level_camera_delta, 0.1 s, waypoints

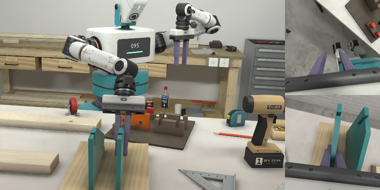R -47 444 933, -1 83 -56, -100 -1 1, 12. L 200 324 1718, 0 100 0, -76 0 -65, 46. Base. Camera 553, 1 28 96, 100 -3 0

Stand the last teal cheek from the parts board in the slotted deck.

R500500496499500499488 L500500500500500500500 B500500500
